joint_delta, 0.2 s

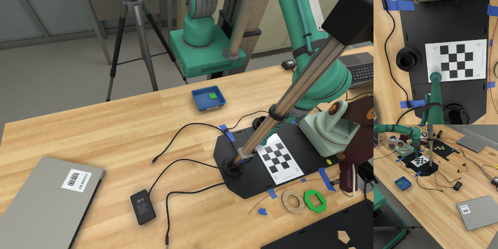R joints -91 33 14 72 -19 71 67, 45 635 30, 0 0 -100, -8 100 0, 40. Torso joints 530. Camera 422 807 594, -21 -49 -85, -95 32 5

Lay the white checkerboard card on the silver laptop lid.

R500505507501506482505460
